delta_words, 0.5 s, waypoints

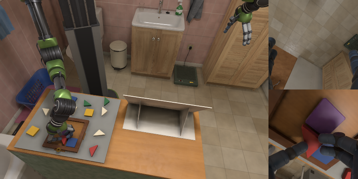R -344 853 392, 1 100 -1, 81 0 59, 17, tips 0 -17 129, 12 16 131, -12 18 131. L 571 482 823, 13 99 -6, -36 10 93, 126, tips 0 75 145, 12 -74 147, -12 -74 147. Base. Camera 897, 3 75 66, 100 -3 0

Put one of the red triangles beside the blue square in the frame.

R right 5 down 9 away 1 tipaway 0 close 15t500514491i500489494m500488494 L right 0 B500500500
